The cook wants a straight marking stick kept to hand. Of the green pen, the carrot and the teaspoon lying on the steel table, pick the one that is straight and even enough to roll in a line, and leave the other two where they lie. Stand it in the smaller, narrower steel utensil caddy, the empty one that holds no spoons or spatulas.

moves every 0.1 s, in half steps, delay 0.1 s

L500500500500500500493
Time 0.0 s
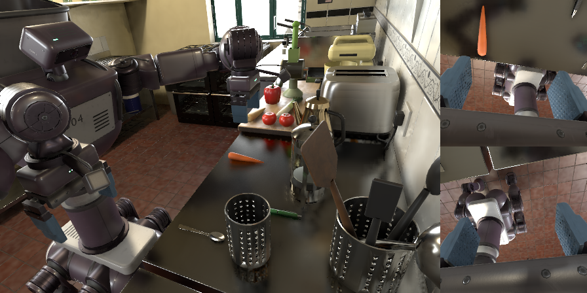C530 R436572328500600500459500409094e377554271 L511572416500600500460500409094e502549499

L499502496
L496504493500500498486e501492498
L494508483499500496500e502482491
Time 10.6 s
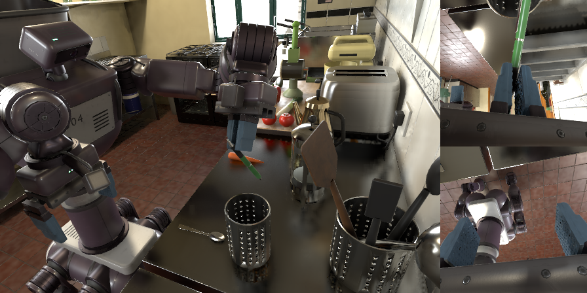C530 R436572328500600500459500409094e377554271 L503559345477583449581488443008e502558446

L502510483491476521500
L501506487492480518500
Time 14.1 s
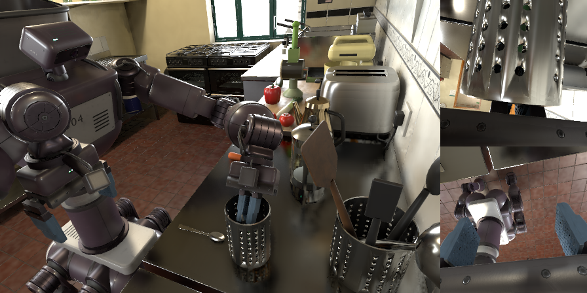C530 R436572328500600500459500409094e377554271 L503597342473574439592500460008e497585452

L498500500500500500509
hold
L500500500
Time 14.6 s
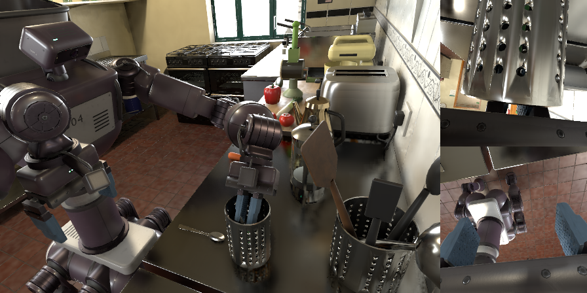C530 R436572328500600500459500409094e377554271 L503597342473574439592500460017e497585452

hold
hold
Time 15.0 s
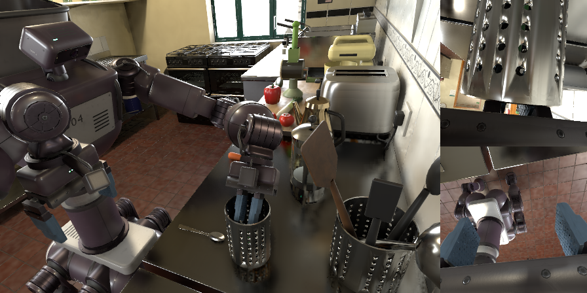C530 R436572328500600500459500409094e377554271 L503597342473574439592500460017e497585452

L500496502
L501490504
L502480510
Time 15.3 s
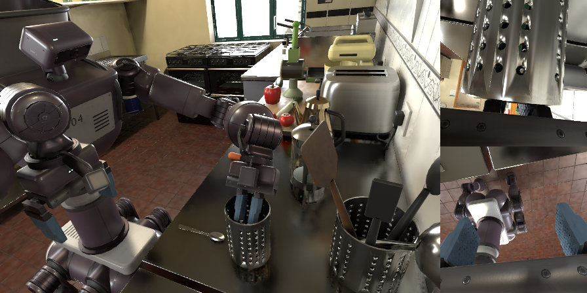C530 R436572328500600500459500409094e377554271 L503597342473574439592500460017e497585452

L503474514
L504466517
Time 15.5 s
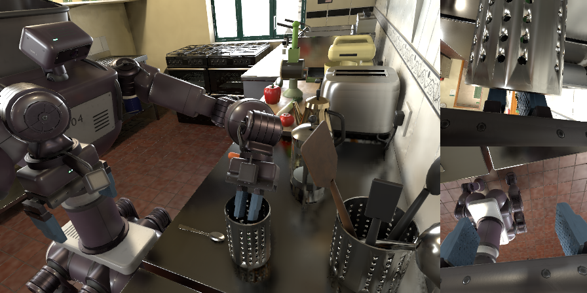C530 R436572328500600500459500409094e377554271 L504593344473574438592500460017e498584453

L503460522
L504454526
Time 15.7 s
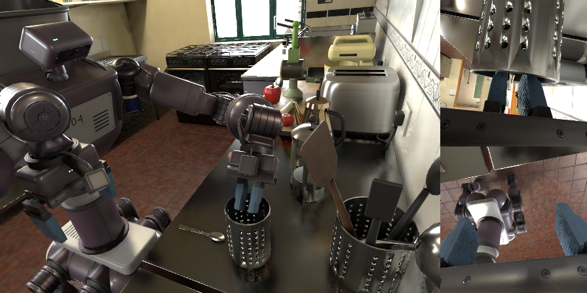C530 R436572328500600500459500409094e377554271 L504590345473574439592500460017e499582455

L506452532500500500520
L501450537
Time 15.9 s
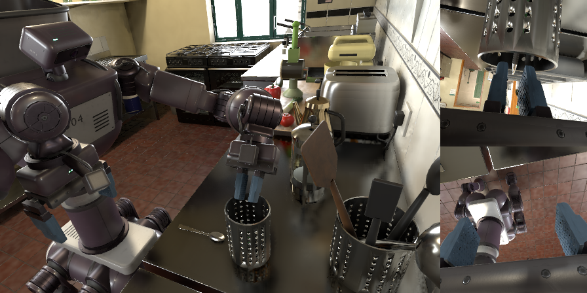C530 R436572328500600500459500409094e377554271 L504585348473574438592499460017e500580457

L500450543500500500540
L497450548
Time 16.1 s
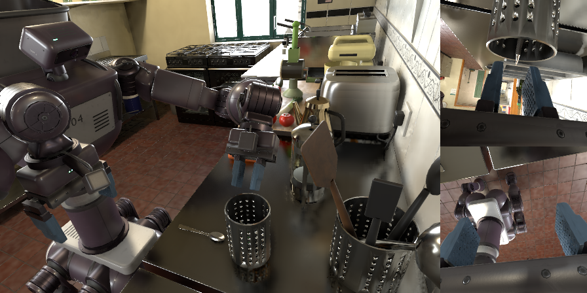C530 R436572328500600500459500409094e377554271 L504579354474574438592499460048e501578460

L496450550500500500536
L492454553
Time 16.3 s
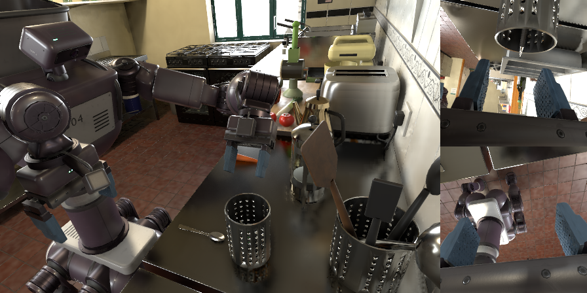C530 R436572328500600500459500409094e377554271 L504574359474574438592499460077e502576464

L492456553502500500524
L492462553
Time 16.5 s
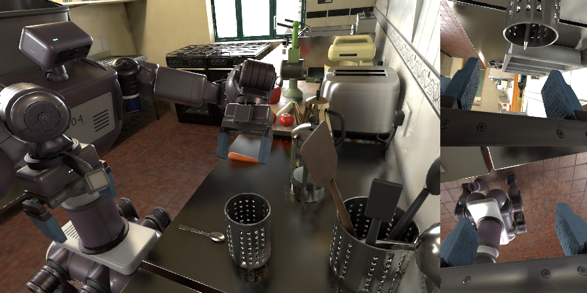C530 R436572328500600500459500409094e377554271 L503570364474575439592499460094e503574469

L494464551
L494470545500502502500
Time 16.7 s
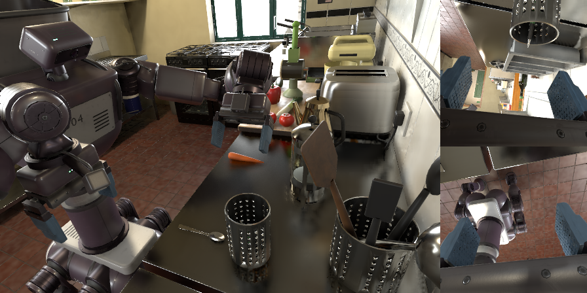C530 R436572328500600500459500409094e377554271 L502566369474575439592499460094e503573473

L495476538e500500527
L494484528
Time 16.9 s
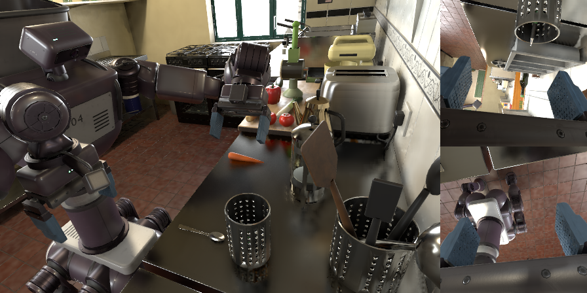C530 R436572328500600500459500409094e377554271 L502564372473574439592500460094e504572476

L494490518500500500500
L498494509
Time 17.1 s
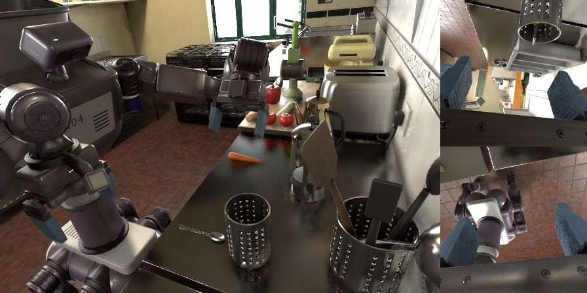C530 R436572328500600500459500409094e378554271 L501563374474574439592499460094e504572477

hold
hold
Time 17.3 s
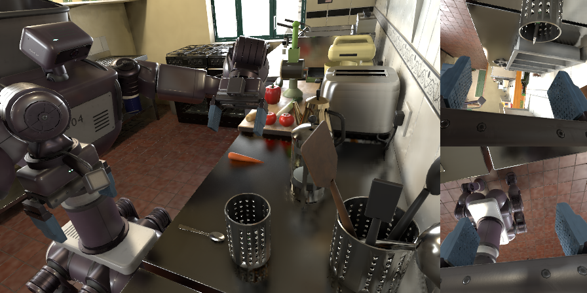C530 R436572328500600500459500409094e377554271 L501563375474574439592499460094e503572478

hold
hold
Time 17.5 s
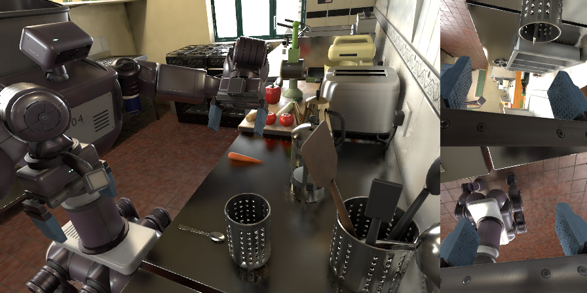C530 R436572328500600500459500409094e378554271 L502563375473574439592500460094e504572478

hold
hold
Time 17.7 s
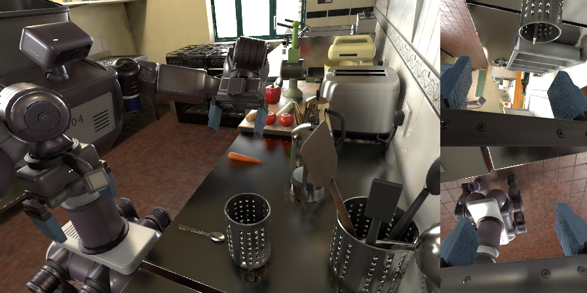C530 R436572328500600500459500409094e377554271 L501563375473574439592500460094e504572478

hold
hold
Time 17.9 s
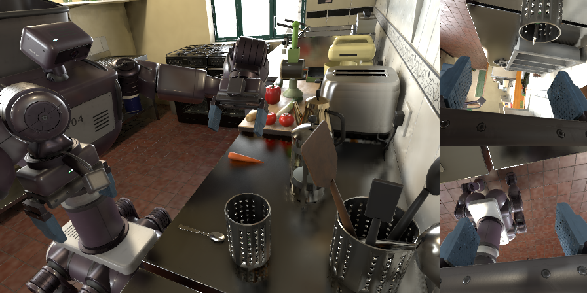C530 R436572328500600500459500409094e377554271 L502563375473574439592500460094e504572478

hold
hold
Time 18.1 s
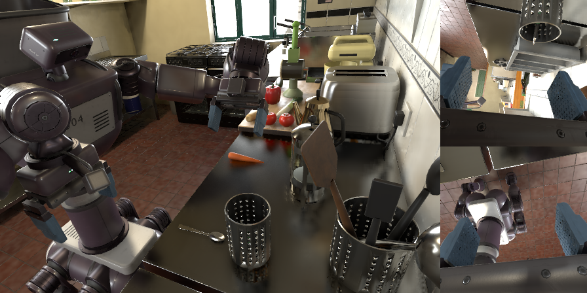C530 R436572328500600500459500409094e377554271 L502563375473574439592500460094e504572478

done
